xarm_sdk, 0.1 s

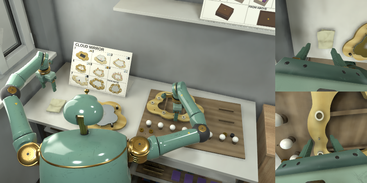R 508 -493 34, 0 -1 -100, 99 -17 0, 58. L 674 269 141, 0 -1 -100, -46 -89 0, 70. Base. Camera -585 -162 1163, 76 -7 -65, -7 -100 2
right.set_servo_cartesian([508.1, -492.6, 33.5, -180.0, 0.4, 80.4])
right.set_gripper_position(448)
left.set_servo_cartesian([674.4, 269.2, 141.1, 179.7, -0.2, -27.6])
left.set_gripper_position(539)
base.move(0.0, 0.0, 0.0)

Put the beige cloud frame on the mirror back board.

right.set_servo_cartesian([506.7, -492.4, 32.8, -180.0, 0.4, 80.3])
left.set_servo_cartesian([674.4, 269.3, 141.1, 179.7, -0.2, -27.6])
base.move(-0.1, 0.0, 0.0)
